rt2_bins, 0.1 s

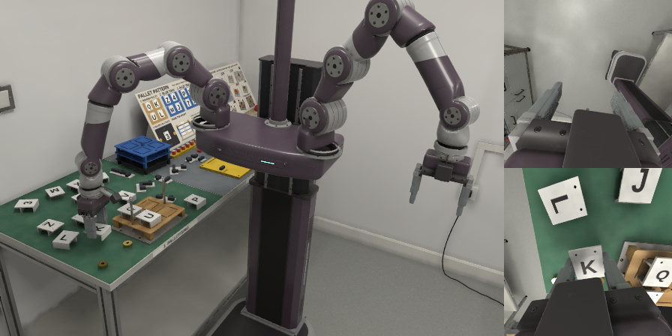R 401 -381 58, 0 0 -100, -96 -27 0, 52. L 174 528 323, 0 0 -100, 0 -100 0, 94. Base. Camera 1167 547 817, -80 -42 -43, -48 88 4

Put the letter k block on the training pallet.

0 122 127 141 128 128 124 141 128 128 128 128 128 128 0 128 128 128
